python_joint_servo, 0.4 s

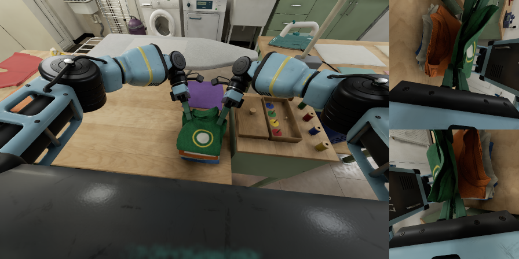R joints 110 14 -106 57 141 -94 -45, 483 -62 908, -67 33 -66, 70 0 -71, 8. L joints 110 12 -109 51 143 -96 -48, 496 61 908, -67 -34 -66, -70 0 71, 8. Torso joints 429. Base. Head 6 57. Camera 171 7 1325, 54 5 -84, 10 -100 0
right.servo_j([1.919, 0.252, -1.858, 0.994, 2.457, -1.643, -0.784])
right.gripper.move(0.008)
left.servo_j([1.928, 0.206, -1.902, 0.892, 2.504, -1.672, -0.837])
left.gripper.move(0.008)
torso.move(0.429)
base.move(0.000, 0.000, 0.000)
head.move(0.099, 1.000)

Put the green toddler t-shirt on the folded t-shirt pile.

right.servo_j([1.899, 0.228, -1.856, 0.936, 2.464, -1.678, -0.798])
right.gripper.move(0.006)
left.servo_j([1.910, 0.178, -1.901, 0.832, 2.508, -1.708, -0.846])
left.gripper.move(0.005)
